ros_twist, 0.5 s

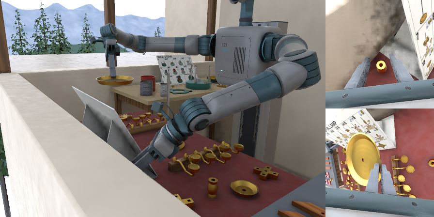R 649 -288 284, 20 56 -80, -26 -76 -60, 7. L 863 253 89, 50 -50 -71, -71 -71 1, 56. Base. Camera 1184 852 463, -57 -78 -26, -81 59 1

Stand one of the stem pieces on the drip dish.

right_twist: {linear: {x: -0.094, y: 0.170, z: 0.143}, angular: {x: 0.00, y: 0.01, z: 0.35}}
right_gripper: {position: 0.000}
left_twist: {linear: {x: 0.000, y: 0.000, z: 0.000}, angular: {x: 0.00, y: 0.00, z: 0.00}}
left_gripper: {position: 0.056}
cmd_vel: {linear: {x: 0.000, y: 0.000}, angular: {z: 0.000}}
